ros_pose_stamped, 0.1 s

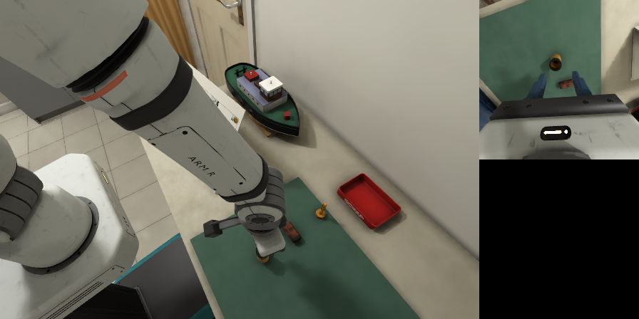R 397 -261 139, 0 1 -100, 30 95 1, 52. Base. Camera 307 -386 675, 28 50 -82, 79 -60 -10
pose: {position: {x: 0.3972, y: -0.2611, z: 0.1388}, orientation: {x: 0.150, y: 0.989, z: 0.004, w: 0.000}}
gripper: {position: 0.0522}
base: {forward: 0.0000, left: 0.0000, turn_left: 0.000}

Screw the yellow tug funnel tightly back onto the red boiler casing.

pose: {position: {x: 0.3903, y: -0.2667, z: 0.1055}, orientation: {x: 0.140, y: 0.990, z: 0.004, w: 0.001}}
base: {forward: 0.0001, left: 0.0000, turn_left: 0.000}
